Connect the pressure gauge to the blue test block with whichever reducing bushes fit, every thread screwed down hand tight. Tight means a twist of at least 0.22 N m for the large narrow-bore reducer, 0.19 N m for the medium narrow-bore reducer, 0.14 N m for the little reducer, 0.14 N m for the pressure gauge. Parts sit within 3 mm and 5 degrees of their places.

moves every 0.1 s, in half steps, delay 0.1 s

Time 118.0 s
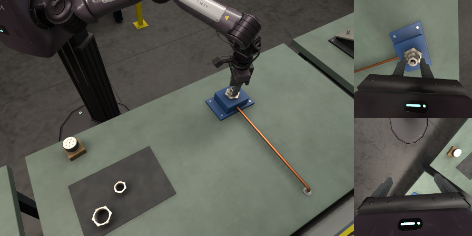C556 R340615367500600500594500466110e288549422 L553678401500600500490500600035e485591430

hold
hold
hold
L499498503500524500500
L499498503500566500500
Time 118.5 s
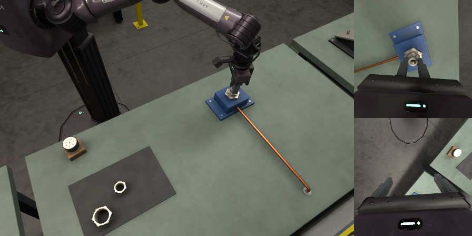C556 R340615367500600500594500466110e288549422 L553678401500600500493500600024e485591430

L499498503500596500500
L499498503500604500500
L499498503500604500500e491472482
L499498503500604500500
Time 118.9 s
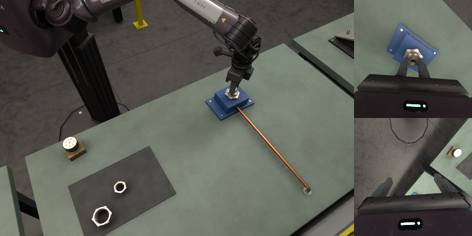C556 R340615367500600500594500466110e288549422 L553678401500600500560500580024e484587428

L499498503500602500500
L499498503500602500500
L499498503500604500500
L497498503500604500500
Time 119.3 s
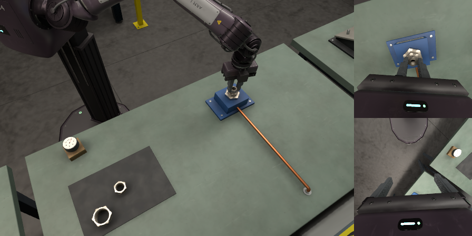C556 R340615367500600500594500466110e288549422 L553678401500600500599500512024e482581425

L497498503500604500500
L497498503500604500500
L497498503500602500500
L497498503502602499500
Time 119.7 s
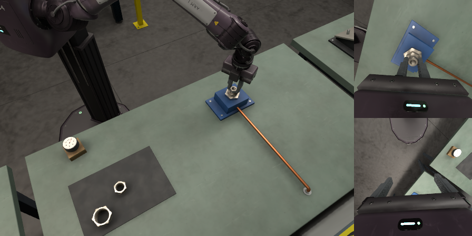C556 R340615367500600500594500466110e288549422 L554678401500600499577499436024e480576421

L497498503502604499500
L497498503500604500500
L497498503500604500500
L497498503500604500500
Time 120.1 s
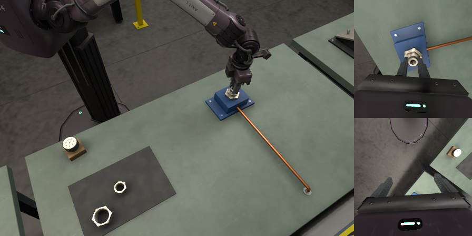C556 R340615367500600500594500466110e288549422 L554678400500600499508499400024e478574416

L497498503500602500500
L497498503500602500500
L497498503502604499500
L497498503502604499500
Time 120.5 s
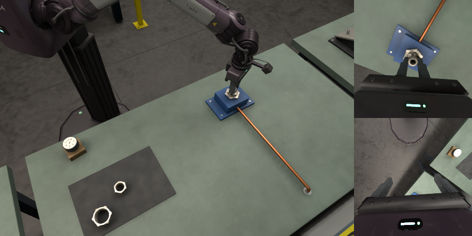C556 R340615367500600500594500466110e288549423 L553678400500600500433500425024e478573411

L497498503500602500500
L497498503500602500500
L497498503502604499500
L497498503500604500500
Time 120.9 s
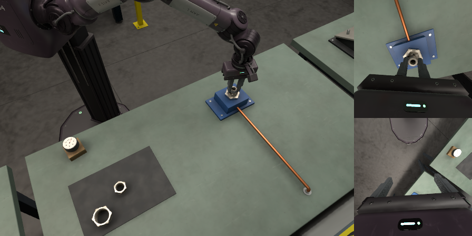C556 R340615367500600500594500466110e288549423 L553678400500600500400500496024e477575405

L497498503500580500500
L497498503500536500500
L497498503500508500500
hold
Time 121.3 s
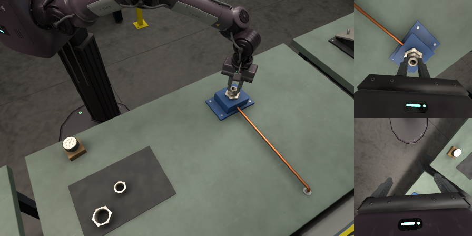C556 R340615367500600500594500466110e288549423 L553678400500600500409500541024e478578401

hold
L497498503500498500512
hold
hold
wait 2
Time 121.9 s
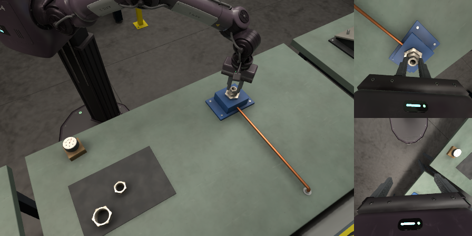C556 R340615367500600500594500466110e288549423 L553678401500600500409500542034e478578401

hold
L503500501500476500500
L501500502500432500500
L499496503500404500500
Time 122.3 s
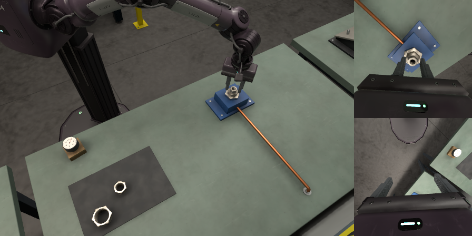C556 R340615367500600500594500466110e288549422 L553678401500600500406500535036e478578402

L498496501499398498500
L499498503499396498500
L499498503500396500500
L499498503500396500500
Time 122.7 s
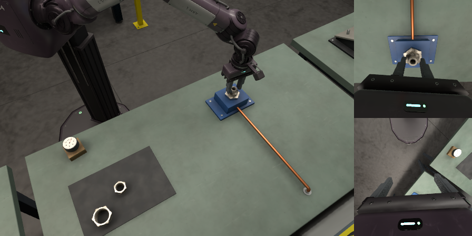C556 R340615367500600500594500466110e288549423 L553678401500600500413500450036e477574407

L499500503500398500500
L499498503500398500500
L499496503500396500500
L498498501500396500500
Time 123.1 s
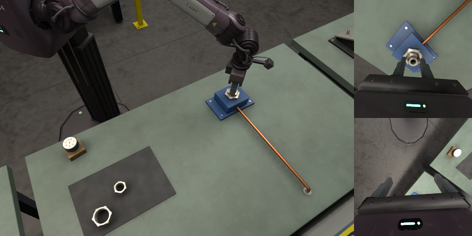C556 R340615367500600500594500466110e288549422 L553678401500600500476500403036e478573413

L498500501500398500500
L499498503502398499500
L500498504502396499500e506510510
L499498503500396500500
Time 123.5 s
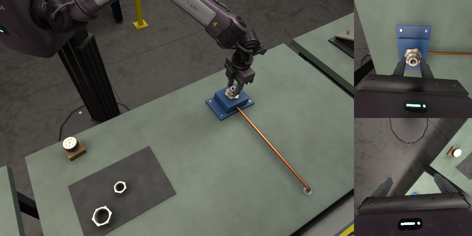C556 R340615367500600500594500466110e288549422 L553678401500600500553500415036e479575418

L499498503500396500500
L498498501500398500500
L498498501500398500500
L497498503500398500500
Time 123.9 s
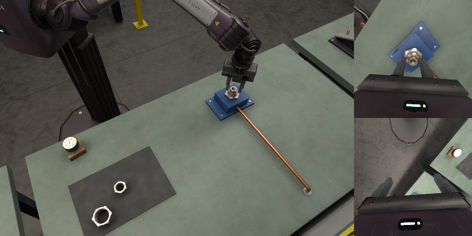C556 R340615367500600500594500466110e288549422 L553678400500600500598500480036e481578422

L499498503500398500500
L499498503500396500500
L498500501500396500500
L497500503500398500500
